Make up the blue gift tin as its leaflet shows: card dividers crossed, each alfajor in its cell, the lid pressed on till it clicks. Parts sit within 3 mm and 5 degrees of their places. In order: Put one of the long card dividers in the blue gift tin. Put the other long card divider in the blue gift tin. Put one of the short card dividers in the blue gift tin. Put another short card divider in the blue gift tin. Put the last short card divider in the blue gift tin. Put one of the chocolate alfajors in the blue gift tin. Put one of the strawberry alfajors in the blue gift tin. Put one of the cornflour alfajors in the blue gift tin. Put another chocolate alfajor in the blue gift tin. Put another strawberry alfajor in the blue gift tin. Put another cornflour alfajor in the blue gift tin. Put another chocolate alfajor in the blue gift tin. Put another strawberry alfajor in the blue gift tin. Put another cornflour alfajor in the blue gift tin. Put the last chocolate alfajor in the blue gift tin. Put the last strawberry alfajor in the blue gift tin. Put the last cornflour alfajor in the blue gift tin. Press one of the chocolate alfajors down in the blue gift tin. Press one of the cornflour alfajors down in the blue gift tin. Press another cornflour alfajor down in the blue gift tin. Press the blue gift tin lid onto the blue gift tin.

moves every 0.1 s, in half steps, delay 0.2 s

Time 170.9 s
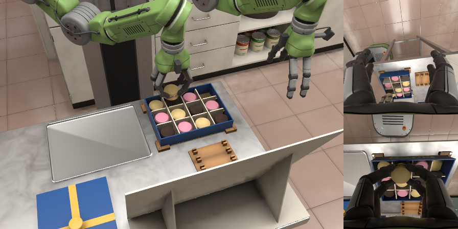C548 R505669430499600500595501532022t519481646i518519646m482520645r482480646e443634461 L584651426500600500515500401126t519573647i518426646m482426646r482574646e534616477

R569498523501500496500
R550498515
R530498511i501480492m501481493r501521492
R519498506
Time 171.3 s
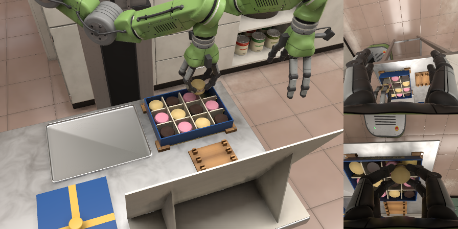C548 R527670437499600500595501532022t519481646i518519646m482519645r482480646e458632460 L585651426500600500515500401126t519573647i518426646m482426646r482574646e534616477

R507502504
R500508502
R498516502
R498520502i501480492m501481493r501521492
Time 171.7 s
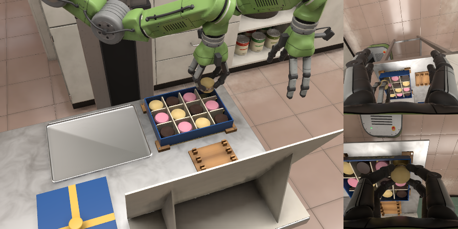C548 R533670438500600500595500532022t519481646i518519646m482519645r482480646e462632460 L584651426500600500515500401126t519573647i518426646m482426646r482574646e533616477

R498518500i501480492m501481493r501521492
R498512502t499510496i501485494m501485495r501516494
R498506502t500503499i500495499m500495499r500506499
Rt500499500i500501500m500501500r500499500
